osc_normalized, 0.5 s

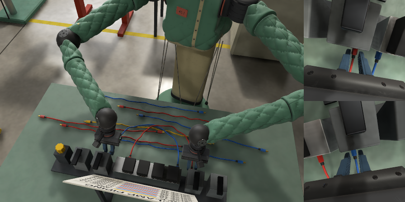R 896 -100 929, 25 6 -97, 22 -97 0, 21. L 809 277 924, 25 6 -97, 22 -98 -1, 21. Base. Camera 1284 293 1991, -55 -25 -79, -41 91 0

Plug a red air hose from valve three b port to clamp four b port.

[-0.120, -0.477, 0.207, -0.003, -0.005, -0.414, 0.50, -0.176, -0.212, 0.231, -0.004, -0.002, 0.437, 0.51, 0.000, 0.000, 0.000]
